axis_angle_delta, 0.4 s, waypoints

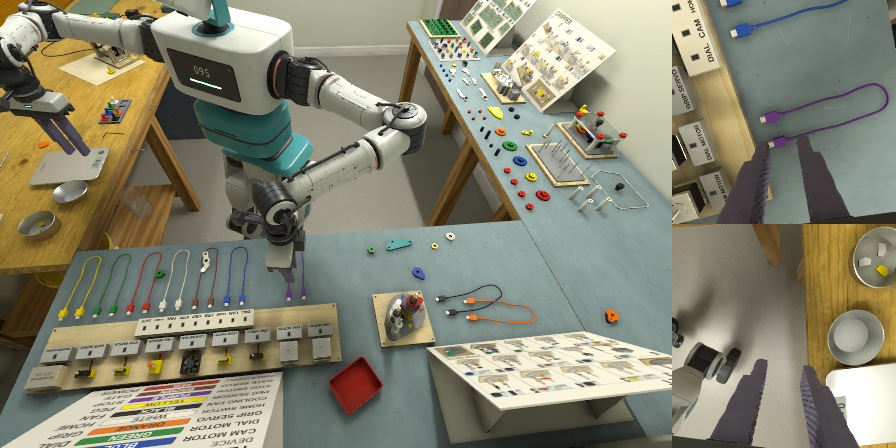R 388 -323 197, 0 -1 -100, 32 -95 1, 34. L 422 385 113, 0 1 -100, -92 -38 0, 27. Base. Camera 691 617 782, -54 -23 -81, -43 90 2

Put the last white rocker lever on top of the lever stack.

right position: 0.0 0.0 0.0; rotation: 0.96 -0.26 -0.06 0.1
left position: 0.9 -11.1 -1.9; rotation: -0.02 0.01 -1.00 28.1
